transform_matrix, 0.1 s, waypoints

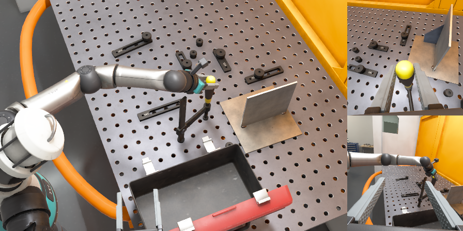R 300 -168 1314, 29 96 -7, 96 -29 1, 80. L 691 213 1121, 69 25 -68, 33 -95 -1, 33. Camera 206 -633 2441, 20 49 -85, 93 -37 0
right matrix: 0.010 0.958 0.286 0.300 0.070 -0.286 0.956 -0.168 0.997 0.011 -0.070 1.314; gripper: 0.080
left matrix: 0.644 0.326 0.692 0.691 0.214 -0.945 0.246 0.213 0.735 -0.011 -0.678 1.121; gripper: 0.033

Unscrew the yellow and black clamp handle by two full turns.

right matrix: 0.010 0.958 0.286 0.301 0.070 -0.286 0.956 -0.168 0.998 0.010 -0.070 1.313
left matrix: 0.553 0.587 0.590 0.694 0.391 -0.809 0.439 0.212 0.736 -0.012 -0.677 1.123; gripper: 0.023
